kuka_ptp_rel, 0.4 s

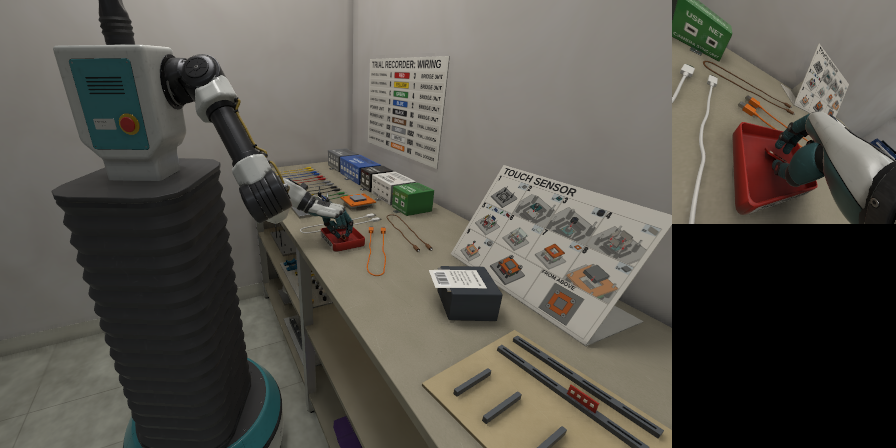R joints -40 31 111 -31 -91 116, 144 -513 31, -3 -37 -93, -7 -93 37, 16, tips 15 31 124, 24 62 126, 6 62 125, -10 40 64, -22 39 58. Torso joints 458. Base. Camera -902 -565 534, 91 6 -41, 7 -100 -1

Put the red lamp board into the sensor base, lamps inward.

PTP_REL {A1 -4.08, A2 10.90, A3 11.15, A4 9.67, A5 -9.06, A6 2.65}
GRIP(9.4)
SET_thumb({thumb_x 0.0, thumb_y 4.8, thumb_z -0.6})
SET_index({index_x -0.1, index_y -4.1, index_z -0.6})
SET_middle({middle_x 0.0, middle_y -3.1, middle_z -0.6})
